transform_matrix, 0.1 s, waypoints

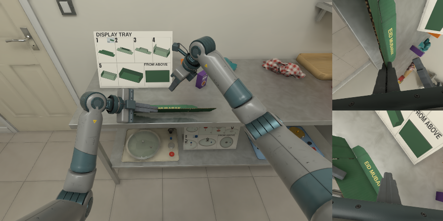R 751 -29 970, 29 37 -88, 78 -63 -1, 0. L 636 52 939, 40 -73 -55, 82 1 58, 1. Base. Head 0 46. Camera 137 0 1451, 69 0 -72, 0 -100 0
right matrix: 0.558 0.777 0.290 0.751 0.683 -0.629 0.371 -0.029 0.471 -0.009 -0.882 0.970; gripper: 0.000
left matrix: 0.416 0.816 0.401 0.636 0.679 0.015 -0.734 0.052 -0.605 0.578 -0.548 0.939; gripper: 0.001
base: 0.000 0.000 0.000
head: -0.001 0.800

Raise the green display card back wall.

right matrix: 0.558 0.776 0.294 0.761 0.682 -0.631 0.370 0.041 0.473 -0.006 -0.881 0.930
left matrix: 0.633 0.493 0.597 0.606 0.683 0.008 -0.730 0.052 -0.365 0.870 -0.332 0.909; gripper: 0.000
head: 0.007 0.796
